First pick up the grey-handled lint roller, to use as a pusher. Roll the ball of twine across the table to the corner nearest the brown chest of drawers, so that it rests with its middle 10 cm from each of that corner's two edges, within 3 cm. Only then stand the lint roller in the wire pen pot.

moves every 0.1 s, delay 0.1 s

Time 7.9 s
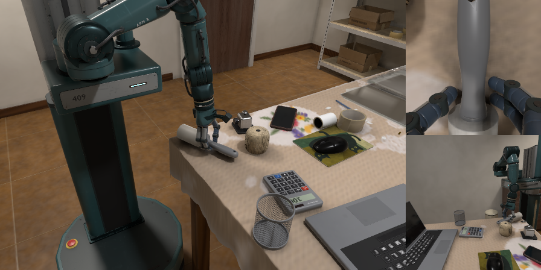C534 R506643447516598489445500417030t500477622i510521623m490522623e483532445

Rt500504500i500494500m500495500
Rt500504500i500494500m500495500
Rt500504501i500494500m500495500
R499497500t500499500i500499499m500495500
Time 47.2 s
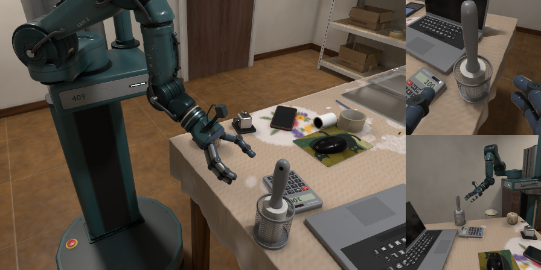C534 R521606378572550453445500416079t500453622i510547623m490547623e468521406

hold
hold
hold
hold
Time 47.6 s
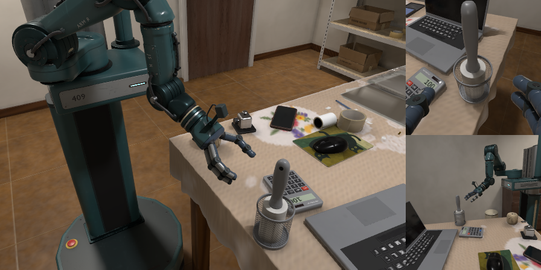C534 R521606378572550453445500416079t500453622i510547623m490547623e468521406

hold
hold
hold
hold
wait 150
done
